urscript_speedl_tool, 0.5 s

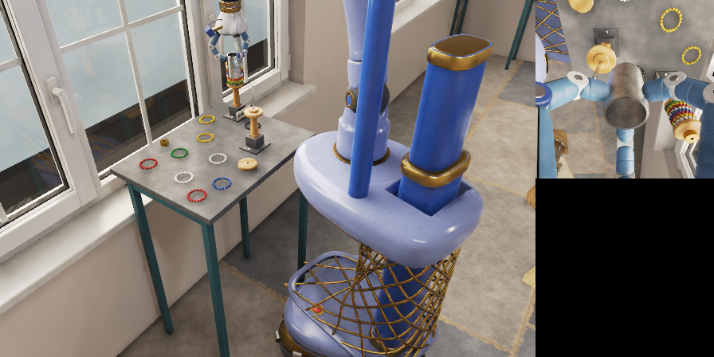R -110 521 1266, -1 100 0, -39 0 92, 35, tips 0 -24 133, 22 13 132, -22 13 133. Base. Camera 1609, -1 60 80, 100 2 0

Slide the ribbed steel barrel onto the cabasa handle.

speedl(in_tool([-0.065, -0.046, 0.013, 0.00, 0.00, 0.00]), a=5)
rq_move(220)
set_thumb([0.000, 0.000, 0.000])
set_index([0.000, 0.000, 0.000])
set_middle([0.000, 0.001, 0.003])
set_base([0.000, 0.000, 0.000])
